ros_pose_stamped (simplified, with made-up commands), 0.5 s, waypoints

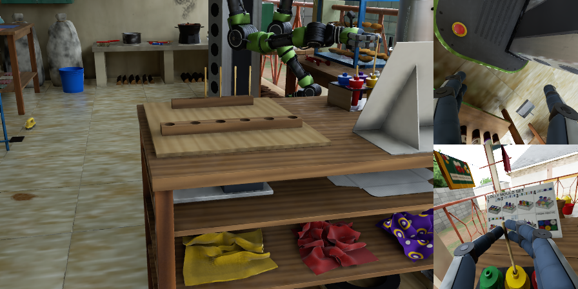R 758 -106 1023, 98 -18 -4, -18 -98 -11, 3, tips 0 -12 145, 12 7 146, -12 10 147. L 37 206 525, -38 -14 -91, -86 -31 41, 126, tips 0 75 145, 12 -74 147, -12 -74 146. Base. Camera 1647 -1392 1179, -76 55 -33, 59 81 1
right_pose: {position: {x: 0.7585, y: -0.1061, z: 1.0227}, orientation: {x: 0.713, y: -0.105, z: 0.693, w: 0.022}}
right_gripper: {position: 0.0031}
right_thumb: {thumb_x: 0.0000, thumb_y: -0.0117, thumb_z: 0.1452}
right_index: {index_x: 0.0115, index_y: 0.0069, index_z: 0.1465}
right_middle: {middle_x: -0.0115, middle_y: 0.0101, middle_z: 0.1468}
left_pose: {position: {x: 0.0369, y: 0.2058, z: 0.5248}, orientation: {x: 0.802, y: -0.560, z: -0.119, w: 0.170}}
left_gripper: {position: 0.1261}
left_thumb: {thumb_x: 0.0000, thumb_y: 0.0751, thumb_z: 0.1455}
left_index: {index_x: 0.0115, index_y: -0.0741, index_z: 0.1467}
left_middle: {middle_x: -0.0115, middle_y: -0.0740, middle_z: 0.1465}
base: {forward: 0.0000, left: 0.0000, turn_left: 0.000}

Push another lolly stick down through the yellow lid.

right_pose: {position: {x: 0.7589, y: -0.1060, z: 0.9786}, orientation: {x: 0.714, y: -0.103, z: 0.693, w: 0.024}}
right_gripper: {position: 0.0000}
right_thumb: {thumb_x: 0.0000, thumb_y: -0.0088, thumb_z: 0.1445}
right_index: {index_x: 0.0115, index_y: 0.0040, index_z: 0.1454}
right_middle: {middle_x: -0.0115, middle_y: 0.0079, middle_z: 0.1457}
left_pose: {position: {x: 0.0371, y: 0.2056, z: 0.5248}, orientation: {x: 0.802, y: -0.560, z: -0.119, w: 0.170}}
left_thumb: {thumb_x: 0.0000, thumb_y: 0.0752, thumb_z: 0.1454}
left_middle: {middle_x: -0.0115, middle_y: -0.0741, middle_z: 0.1464}
base: {forward: -0.0001, left: 0.0001, turn_left: 0.000}
